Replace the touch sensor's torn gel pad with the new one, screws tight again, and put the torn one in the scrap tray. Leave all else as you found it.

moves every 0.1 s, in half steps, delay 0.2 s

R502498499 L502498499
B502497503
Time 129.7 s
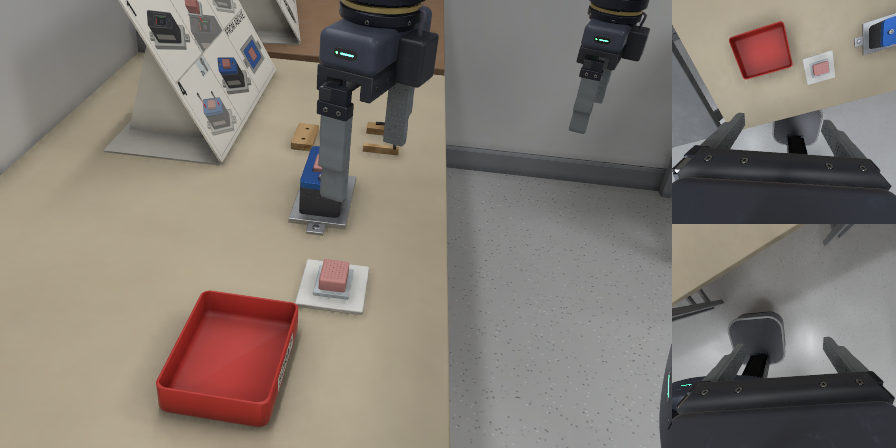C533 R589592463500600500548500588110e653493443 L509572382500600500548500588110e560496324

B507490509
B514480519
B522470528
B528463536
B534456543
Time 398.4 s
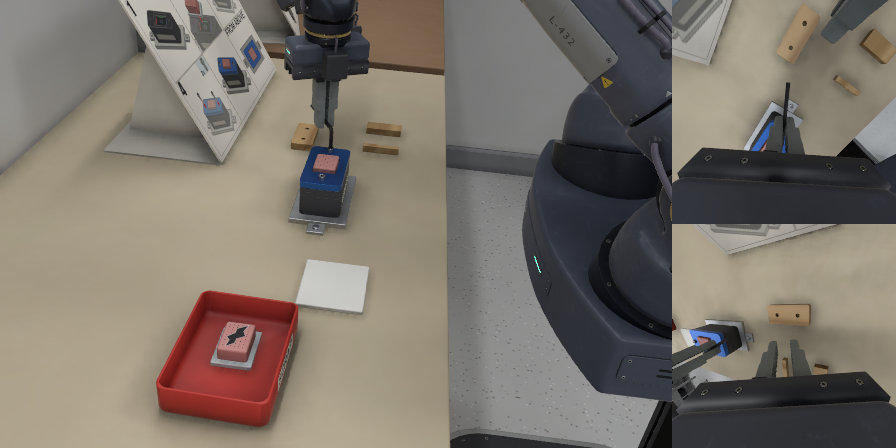C533 R502614517494591458511542590018e567513528 L501610484501600502595499533004e538521420

L505498501501512502500
L508496502501524502500
L510498501502528499500
L510498501502526499500
L507498500502516499500
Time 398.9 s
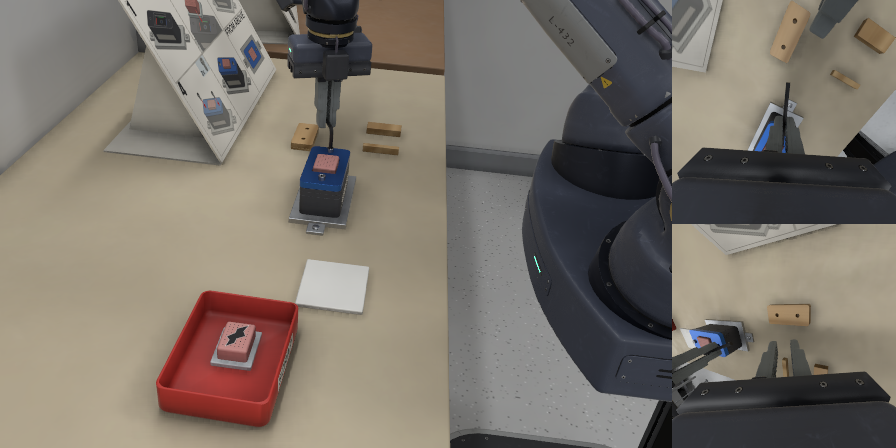C533 R502614517494591458511542590018e567513528 L502610484500600502598499522004e538521420

hold
hold
L506498499503512501500
L510496501501522502500
L512498500500528500500
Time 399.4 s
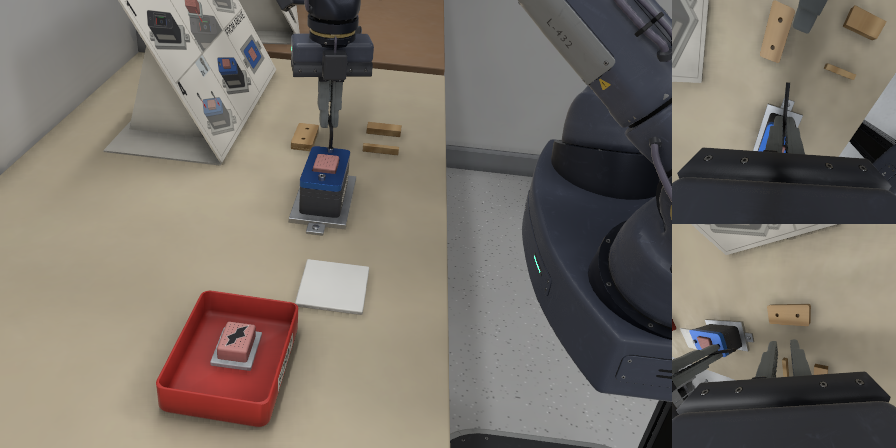C533 R502614517494591458511542590018e567513528 L503610484502600502599498511004e537522419

L512498500502526499500
L509498499502516499500
hold
hold
L507498500502512499500
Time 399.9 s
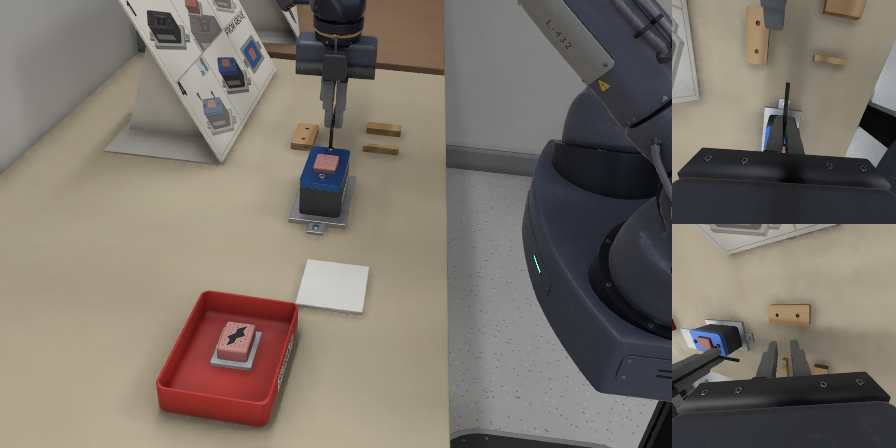C533 R502614517495591458511542590018e567513528 L505610484501600502600499491004e537521418

L511498498502524499500
L512498497502528499500
L511498498502526499500
L508498498500516500500
hold
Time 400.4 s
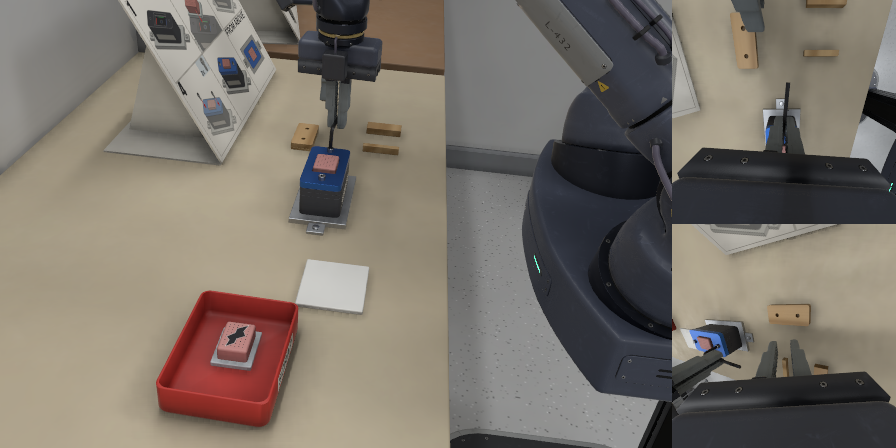C533 R502614517494591458511542590018e567513528 L506610484502600502597499476004e536521417

hold
L502498499502500499500
hold
L503498498502502499500
L506498499500512500500
L510498497500522500500
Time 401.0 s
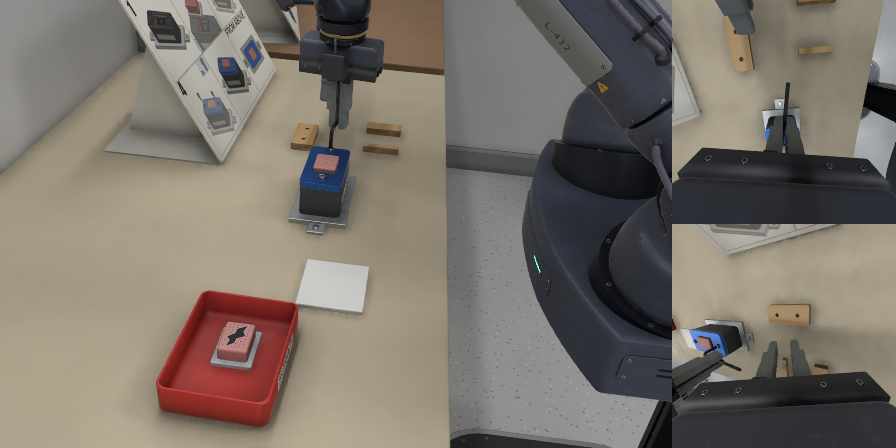C533 R502614517494591458511542590018e567513528 L507610484502600502596498471004e536521417

L511498496500528500500
L510498494502528499500
L507498496502518499500
hold
hold
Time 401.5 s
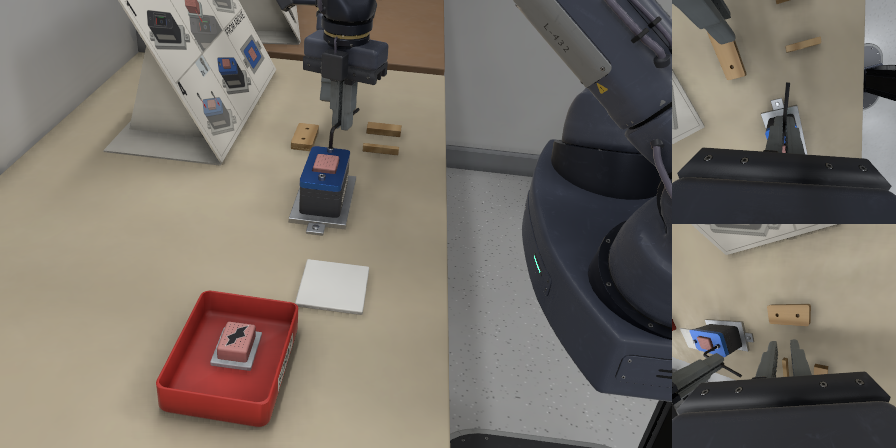C533 R502614517494591458511542590018e567513528 L508610483502600501589499454004e536521415

L505498497500510500500
L507498496500520500500
L509496495500524500500
L509496495500524500500
hold
